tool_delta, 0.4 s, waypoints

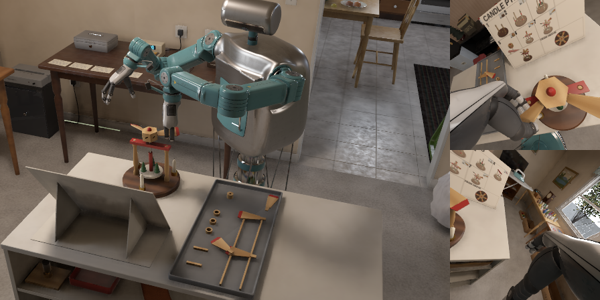R -381 926 1863, 0 100 0, -83 0 -56, 96, tips 15 -12 123, 21 106 124, 4 106 125. L -161 935 1623, -8 89 45, -15 -46 88, 27, tips 16 -26 125, 20 -67 125, 5 -69 125. Base. Camera 1157, 3 53 85, 100 -6 0

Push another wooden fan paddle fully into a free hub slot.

R500500500 L506520511501518463485t499490498i500505499m499504499 B500500500
